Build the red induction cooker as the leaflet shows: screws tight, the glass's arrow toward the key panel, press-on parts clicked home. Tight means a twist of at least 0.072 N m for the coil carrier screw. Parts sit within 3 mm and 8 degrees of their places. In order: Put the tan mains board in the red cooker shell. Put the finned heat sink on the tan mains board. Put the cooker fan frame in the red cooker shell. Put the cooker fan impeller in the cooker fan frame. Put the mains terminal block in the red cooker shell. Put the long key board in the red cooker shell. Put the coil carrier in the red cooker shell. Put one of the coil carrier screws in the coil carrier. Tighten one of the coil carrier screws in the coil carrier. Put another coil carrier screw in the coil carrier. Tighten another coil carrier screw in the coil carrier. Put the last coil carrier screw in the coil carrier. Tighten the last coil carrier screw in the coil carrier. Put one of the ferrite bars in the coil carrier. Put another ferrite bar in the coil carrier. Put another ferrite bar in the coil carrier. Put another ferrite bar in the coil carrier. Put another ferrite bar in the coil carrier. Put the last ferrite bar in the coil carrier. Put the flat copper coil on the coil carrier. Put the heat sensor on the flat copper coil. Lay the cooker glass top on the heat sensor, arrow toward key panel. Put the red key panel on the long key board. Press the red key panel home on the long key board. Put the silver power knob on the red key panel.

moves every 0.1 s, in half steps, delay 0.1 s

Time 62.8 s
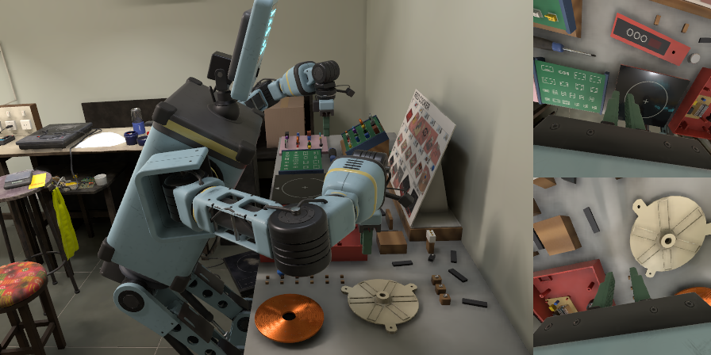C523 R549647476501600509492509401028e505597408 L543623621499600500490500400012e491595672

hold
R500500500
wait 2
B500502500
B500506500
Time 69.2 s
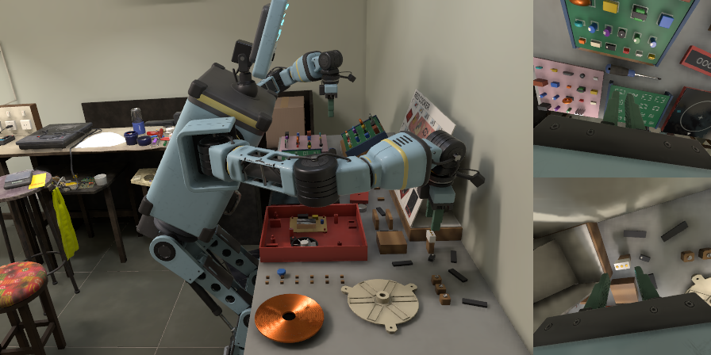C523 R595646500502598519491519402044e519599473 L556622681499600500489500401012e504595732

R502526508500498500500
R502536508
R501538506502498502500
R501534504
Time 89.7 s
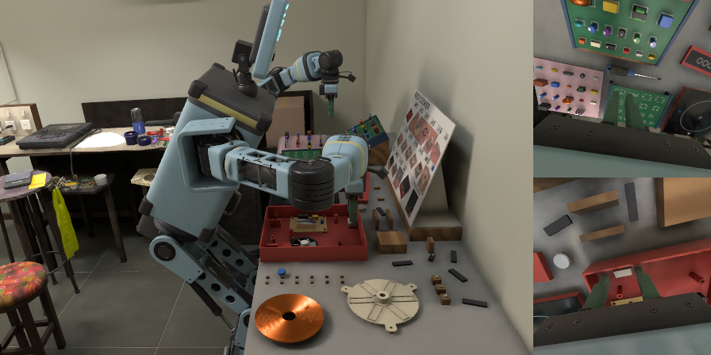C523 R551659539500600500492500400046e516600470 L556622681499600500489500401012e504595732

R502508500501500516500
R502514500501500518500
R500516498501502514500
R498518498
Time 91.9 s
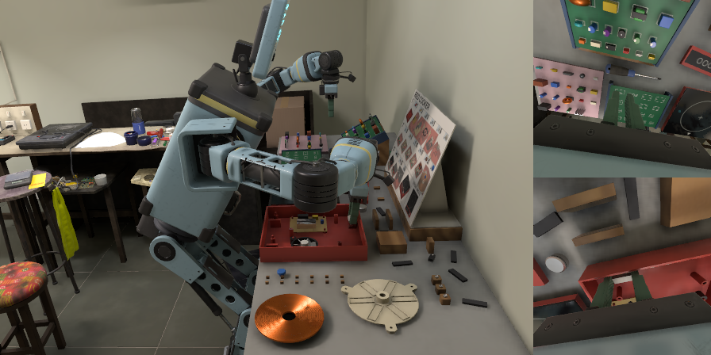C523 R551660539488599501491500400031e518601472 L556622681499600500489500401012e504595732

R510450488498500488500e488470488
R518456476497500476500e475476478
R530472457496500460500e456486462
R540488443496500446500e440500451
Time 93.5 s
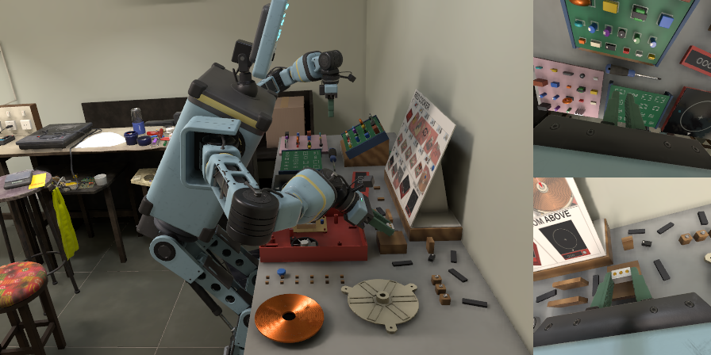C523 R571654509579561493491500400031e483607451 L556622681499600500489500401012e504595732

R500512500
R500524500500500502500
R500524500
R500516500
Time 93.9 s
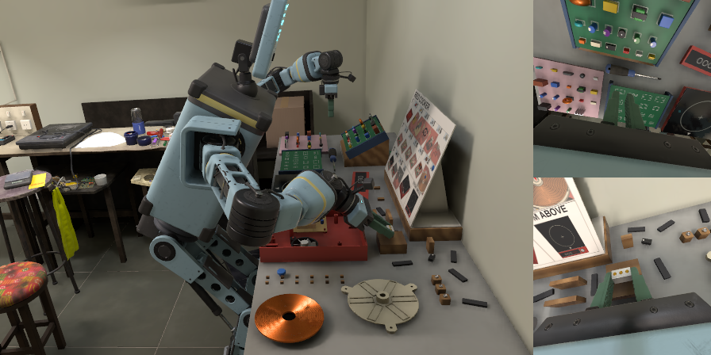C523 R572658509578562493491500400031e484608451 L556622681499600500489500401012e504595732

R500510502
hold
hold
R500504500
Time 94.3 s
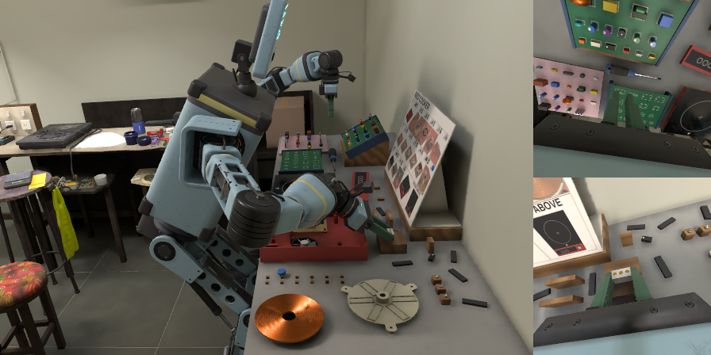C523 R572658509579561493491500400031e484609451 L556622681499600500489500401012e504595732

R500504500500500502515
hold
R500500502
hold
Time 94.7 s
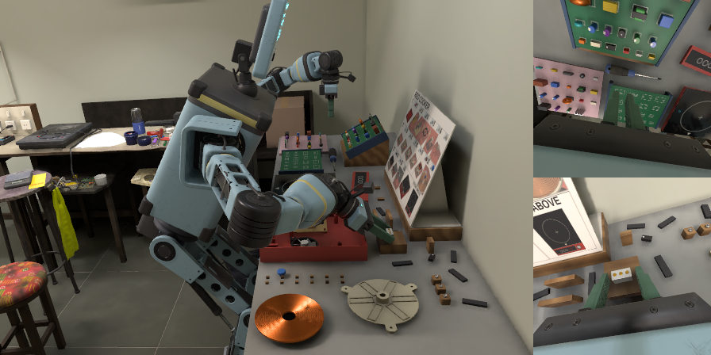C523 R572659509579561493491500400046e484609451 L556622681499600500489500401012e504595732

R500498500500500502500
R500496500500500512500
R500494498501500524500e517478505
R500492498503500538500
R500490498503500548500
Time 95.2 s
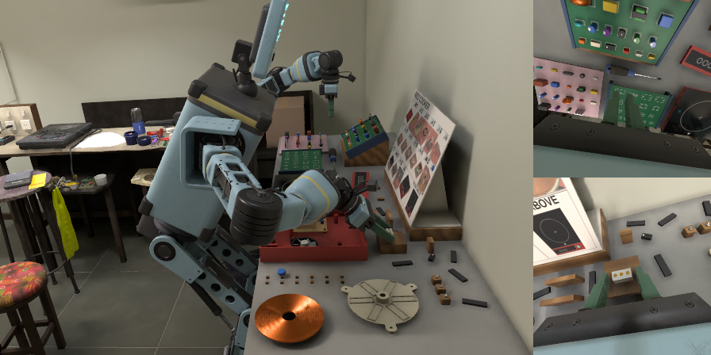C523 R571658509570571493491500400046e487605452 L556623681499600500489500401012e504595732

R500486498505500558500
R498486500506500564500
R498486500507500566500e570468537
R498486502504500564500
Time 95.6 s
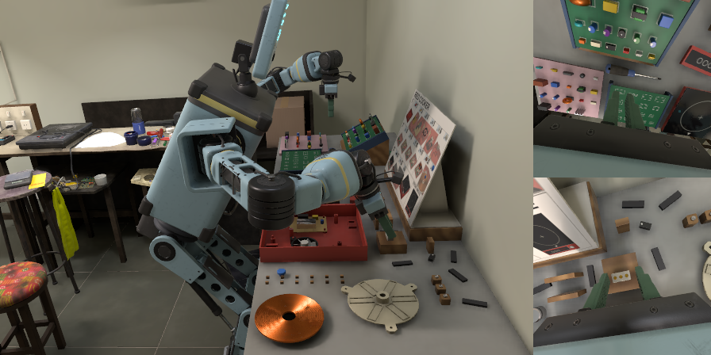C523 R571655508534594497491500400046e499599457 L556622681499600500489500401012e504595732

R498486502504500552500
R498490502503502536500
R498494500502502520500
hold
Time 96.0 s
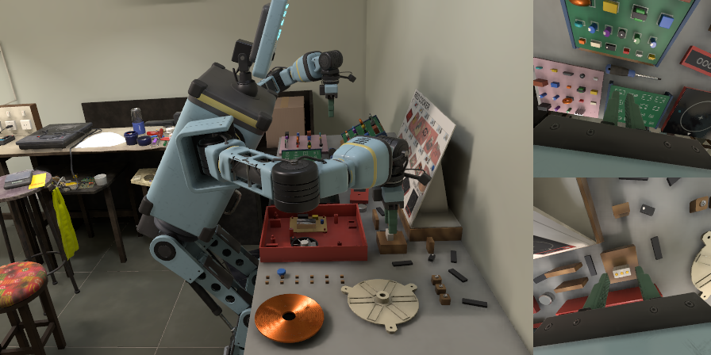C523 R571653509501600500491500400046e509597464 L556623681499600500489500401012e504594732

hold
hold
hold
R500502498
hold
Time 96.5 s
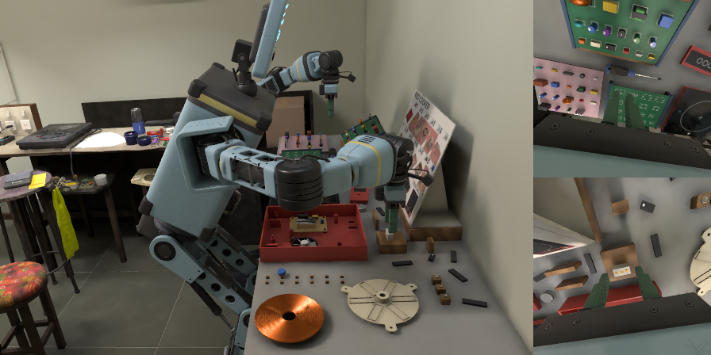C523 R571653509499600500491500400046e509597464 L556622681499600500489500401012e504594732

R500502498
hold
hold
R498512502
R499524504500498498500
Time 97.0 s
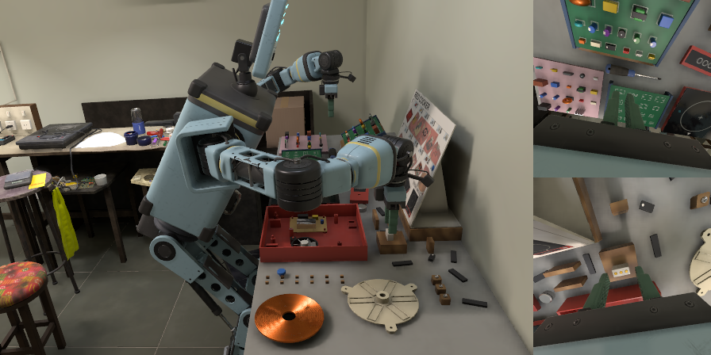C523 R571653509499600500491500400046e509597464 L556622681499600500489500401012e504594732

R498528502
R498522500
R500514500
hold
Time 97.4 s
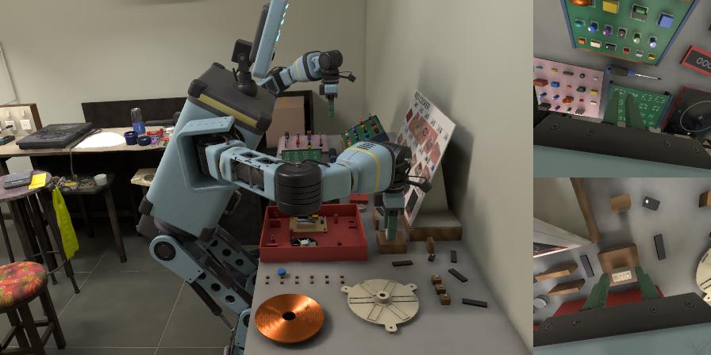C523 R570658509500600500492500400046e508599463 L556622681499600500489500401012e504594732

hold
R500498502500500500460
R500500500500500500460
R500500500500500500460
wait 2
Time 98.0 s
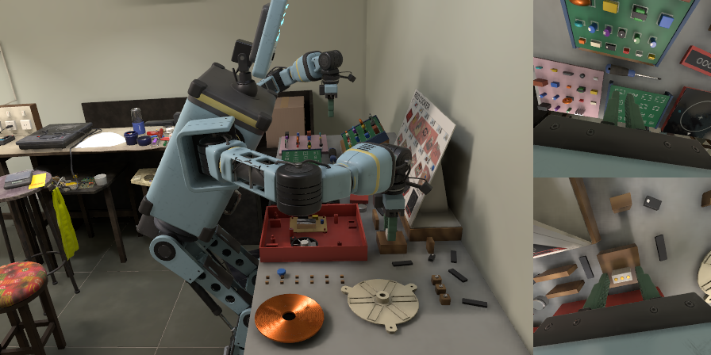C523 R571659509500600500492500400043e509599464 L556622681499600500489500401012e504594732

R500500500500500500464
hold
hold
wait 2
R500484500
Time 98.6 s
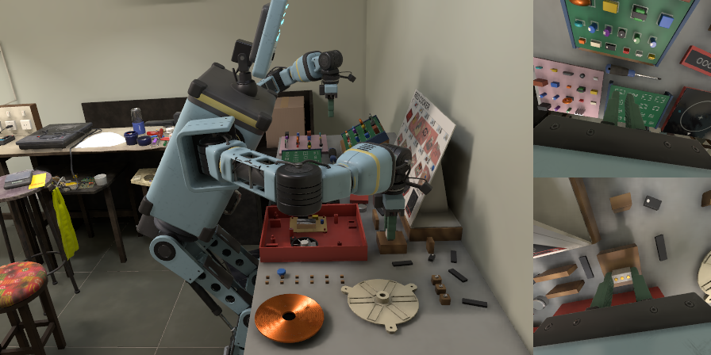C523 R571659509500600500492500400031e509599464 L556622681499600500489500401012e504594732

R498468502
R490452514e500474502
R479446530
R467454551
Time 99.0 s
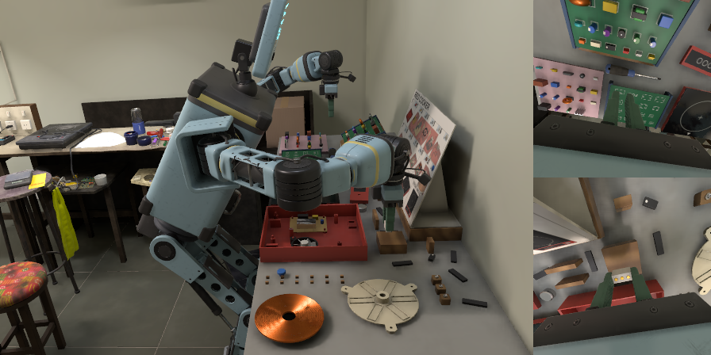C523 R569649512501600500492500400031e508595464 L556622680500600500489500401012e504594732

R456472568
R451486575
R449500575502500500500
R452514570e519496515
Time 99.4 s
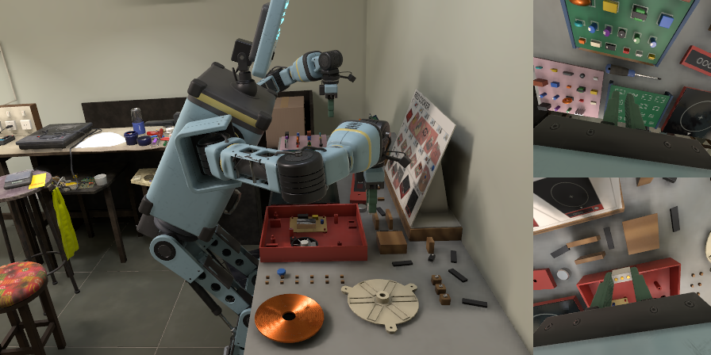C523 R558646528501600500492500400031e511593466 L556622681499600500489500401012e504594732

R459526561
R468540547500500500500
R480548532
R489548516
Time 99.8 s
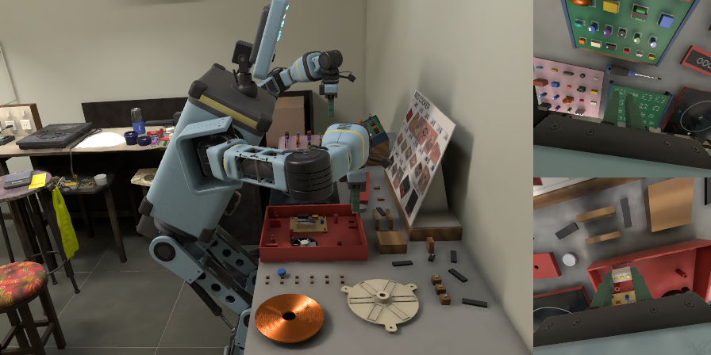C523 R552654538501600500492500400031e516596470 L556622681499600500489500401012e505595732

R495536505
R498518500
R500506500
hold
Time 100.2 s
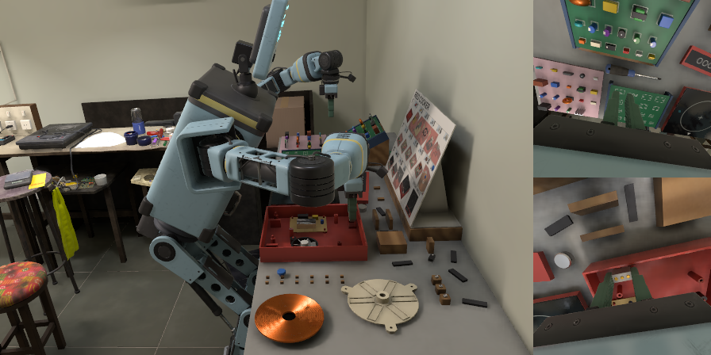C523 R551659539501600500492500400031e516598470 L556622681499600500489500401012e505595732

hold
hold
hold
R500498500
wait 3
R500510500
R500520500
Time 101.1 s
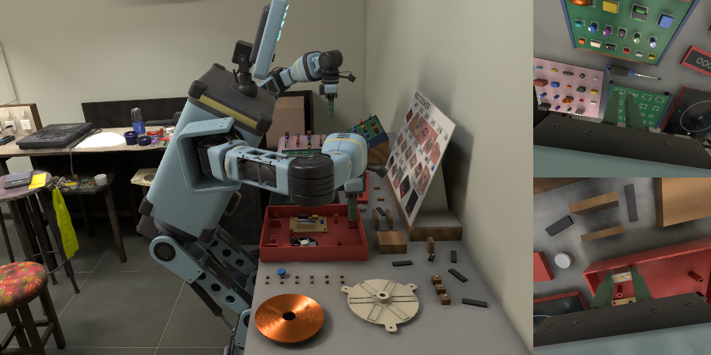C523 R551659539501600500492500400031e516598470 L556622681499600500489500401012e505595732

R500522500
R500518500
R500510500
hold
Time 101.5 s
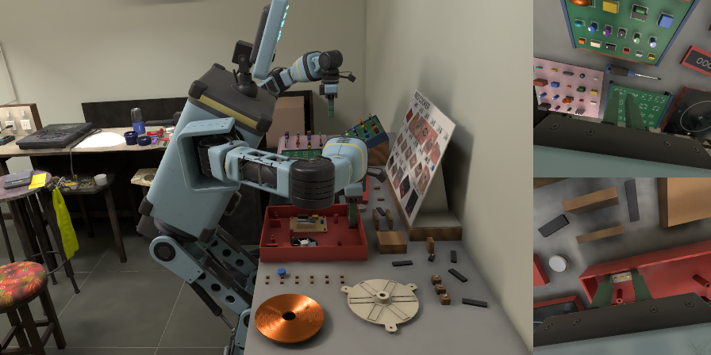C523 R551662539501600500492500400031e516600470 L556622681499600500489500401012e505595732

hold
hold
R500504500
R500506500
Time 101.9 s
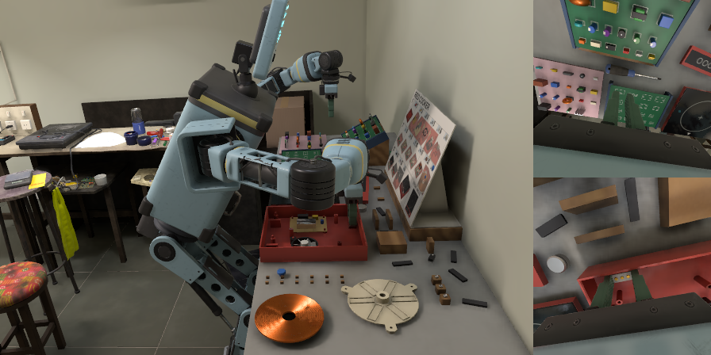C523 R551663539501600500492500400031e516600470 L556622681499600500489500401012e505595732

R500508500
R500508500
R500508500
hold
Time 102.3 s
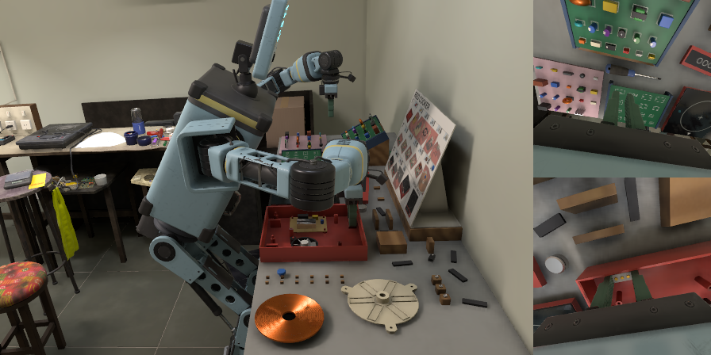C523 R551664539501600500492500400031e516601470 L556622681499600500489500401012e505595732

hold
R500504500
R500500500500500500514
R500500500500500498508
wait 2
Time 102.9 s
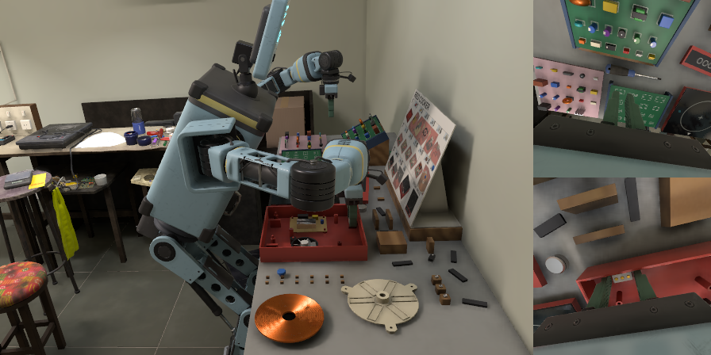C523 R551664539501600500492500400039e516601470 L556622681499600500489500401012e505595732

R500498500
R500488500e500486502
R500478500
R500474502
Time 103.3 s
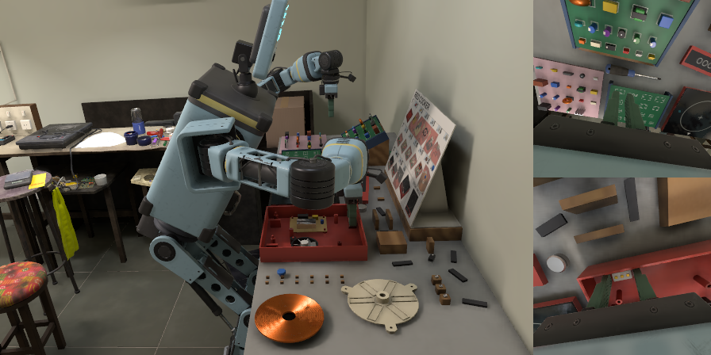C523 R551661539502600500492500400039e516599470 L556622680499600500489500401012e504595732

R500478500
R502486500
hold
hold
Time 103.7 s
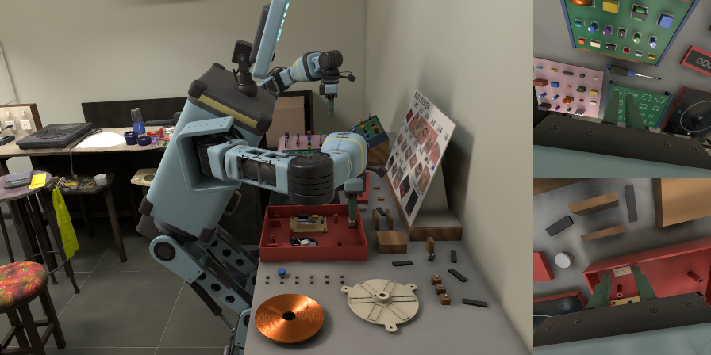C523 R551658539501600500492500400039e516597470 L556622681499600500489500401012e504595732

hold
R500500500500500502461
hold
hold
hold
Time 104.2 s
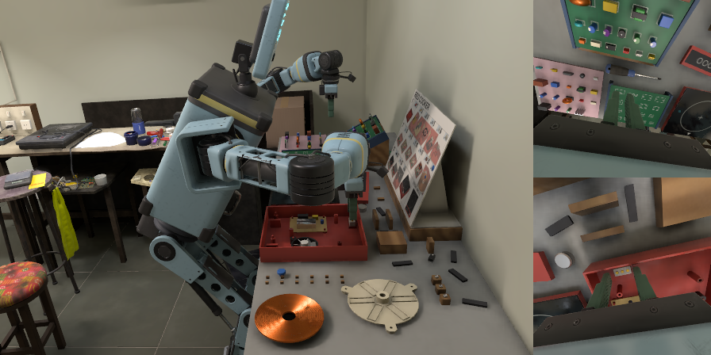C523 R551658539501600500492500400039e516597470 L556622681499600500489500401012e504595732

hold
hold
hold
hold
hold
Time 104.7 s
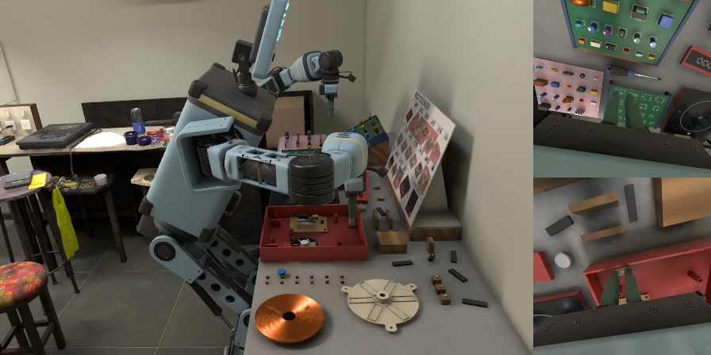C523 R551658539501600500492500400000e516597470 L556622681499600500489500401012e504595732

hold
R500504500
R500512500500500502500
R500516500
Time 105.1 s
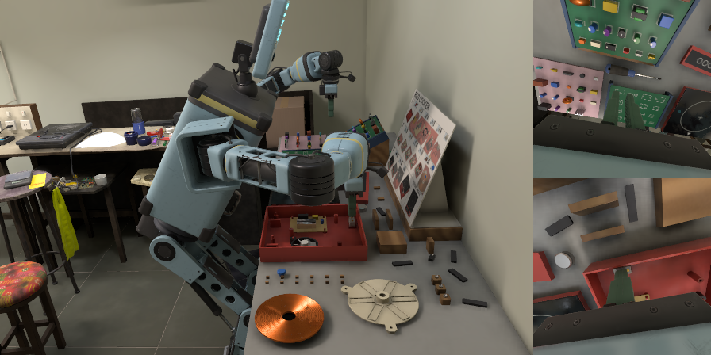C523 R551659539501600500492500400000e516598470 L556622681499600500489500401012e504595732

R500514500
R498512500
R498512500
R498512500
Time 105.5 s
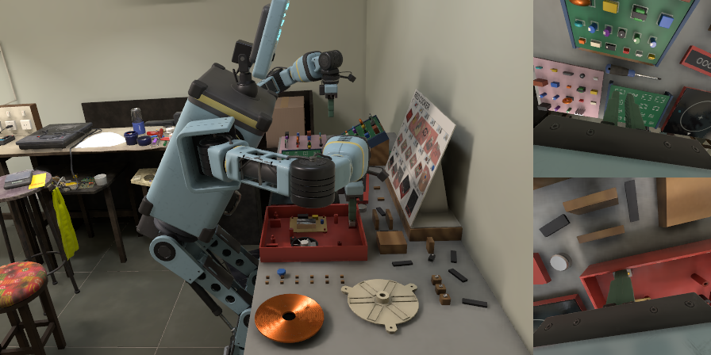C523 R551661539500600500492500400000e516599470 L556622681499600500489500401012e504595732

hold
hold
R498494498 L513496491500500500514
R497474496 L529494482
